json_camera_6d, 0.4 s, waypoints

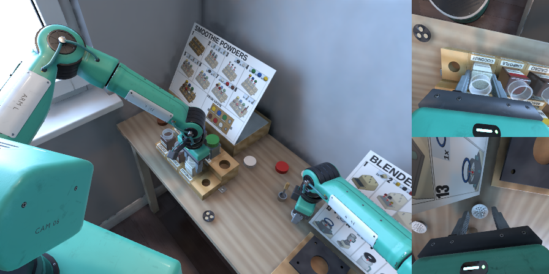R 302 247 857, -3 66 75, -51 64 -58, 53. L -43 96 920, -2 66 75, -64 -59 50, 46. Base. Camera 1624, 2 -66 -75
{"right": {"position": [0.302, 0.247, 0.857], "rotation": [0.860, 0.397, -0.321, -0.510, 0.635, -0.580], "gripper": 0.053}, "left": {"position": [-0.043, 0.096, 0.920], "rotation": [-0.767, 0.470, -0.437, -0.641, -0.585, 0.496], "gripper": 0.046}, "base": [0.000, 0.000, 0.000]}

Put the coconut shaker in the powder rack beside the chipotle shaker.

{"right": {"position": [0.302, 0.247, 0.857], "rotation": [0.860, 0.397, -0.321, -0.510, 0.635, -0.580], "gripper": 0.053}, "left": {"position": [-0.044, 0.096, 0.920], "rotation": [-0.766, 0.469, -0.439, -0.642, -0.584, 0.497], "gripper": 0.057}, "base": [0.000, 0.000, 0.000]}
